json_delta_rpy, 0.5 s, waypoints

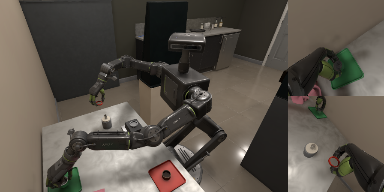R 531 -162 948, -1 0 -100, 89 46 -1, 35, tips 15 22 124, 24 71 125, 6 72 125, -10 41 64, -21 40 58. L 743 260 860, 1 0 -100, -98 -19 -1, 34, tips 15 -23 124, 24 -72 125, 6 -72 125, -10 -40 58, -21 -41 53. Base. Camera 542 741 1523, -29 -80 -53, -94 34 -1

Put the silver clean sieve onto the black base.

{"right": {"position": {"x": -0.6, "y": -0.4, "z": 0.4}, "grip": 0.34, "thumb": {"thumb_x": -0.1, "thumb_y": 1.9, "thumb_z": -0.2}, "index": {"index_x": -0.3, "index_y": -1.5, "index_z": -0.2}, "middle": {"middle_x": 0.5, "middle_y": -1.0, "middle_z": -0.3}, "ring": {"ring_x": -0.1, "ring_y": 0.0, "ring_z": -0.6}, "little": {"little_x": 0.3, "little_y": 0.0, "little_z": 0.1}}, "left": {"position": {"x": -48.3, "y": -26.7, "z": 84.7}, "rotation": {"roll": 0.2, "pitch": 0.0, "yaw": -10.4}, "grip": 0.19, "thumb": {"thumb_x": 1.0, "thumb_y": -11.2, "thumb_z": -2.3}, "index": {"index_x": -1.0, "index_y": 7.4, "index_z": -1.1}, "middle": {"middle_x": 0.0, "middle_y": 4.9, "middle_z": -1.2}, "ring": {"ring_x": 0.0, "ring_y": -0.8, "ring_z": -1.2}, "little": {"little_x": 0.0, "little_y": -1.2, "little_z": -2.3}}, "base": {"forward": 0.0, "left": -0.1, "turn_left": 0.0}}
